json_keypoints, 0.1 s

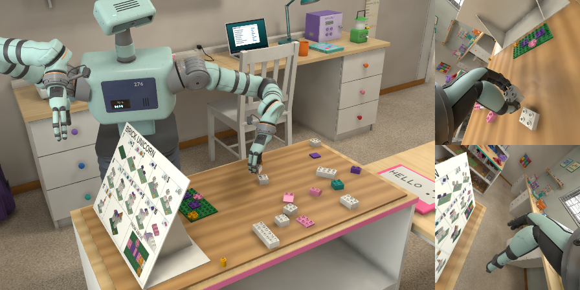R 515 -152 332, 3 0 -100, 100 0 3, 81, tips 13 -10 103, 18 89 104, 3 89 105. L 397 398 80, 2 -2 -100, -83 56 -3, 28, tips 13 -18 104, 20 -58 105, 6 -58 105. Base. Camera 1622 111 797, -89 12 -45, 15 99 -4
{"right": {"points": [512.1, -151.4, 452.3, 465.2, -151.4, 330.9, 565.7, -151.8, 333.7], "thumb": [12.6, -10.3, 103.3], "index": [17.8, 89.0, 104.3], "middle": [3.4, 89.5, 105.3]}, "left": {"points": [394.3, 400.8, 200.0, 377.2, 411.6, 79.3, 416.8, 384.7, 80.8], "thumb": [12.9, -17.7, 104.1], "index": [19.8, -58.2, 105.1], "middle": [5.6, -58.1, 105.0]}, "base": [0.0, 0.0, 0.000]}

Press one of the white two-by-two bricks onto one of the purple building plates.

{"right": {"points": [512.1, -151.6, 452.2, 465.2, -151.4, 330.9, 565.7, -151.8, 333.7], "thumb": [12.6, -10.2, 103.3]}, "left": {"points": [416.0, 352.6, 201.2, 405.9, 359.3, 80.7, 430.0, 336.7, 81.9], "thumb": [12.9, -24.3, 102.8], "index": [20.1, -54.7, 104.9], "middle": [5.4, -54.6, 104.0]}}
